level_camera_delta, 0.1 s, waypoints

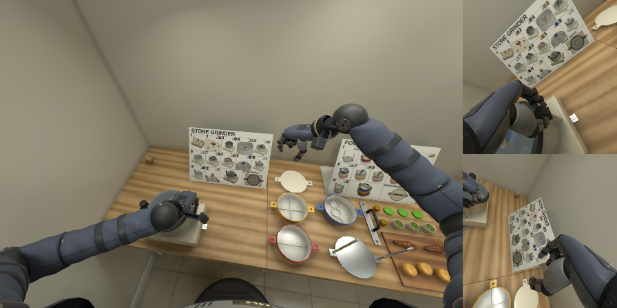R 200 453 402, 0 100 0, -71 0 70, 27, tips 14 18 124, 15 75 126, 6 44 74, -10 40 66, -22 39 60. L -151 655 282, 0 100 -1, -13 -1 -99, 18, tips 16 -29 124, 24 -61 125, 5 -63 125, -10 -42 56, -22 -41 51. Base. Head 0 49. Camera 829, 0 75 66, 100 0 0

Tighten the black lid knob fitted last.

R500501500500499500499t499499500i500500500m500500500r500500500l500500499 L500500500500504500486t502469488i498515494m500516493r501501501l501501501 B500500500 E499500
